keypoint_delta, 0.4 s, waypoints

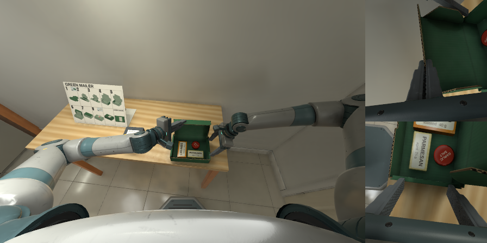R 173 669 330, -31 95 2, 6 0 100, 90. L 4 517 397, 61 41 68, -3 87 -49, 2. Base. Head 0 52. Camera 1569, 0 79 61, 100 0 0

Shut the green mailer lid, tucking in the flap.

R500507499503501496503501505 L502480514497556452500503507 B500500500 E500500
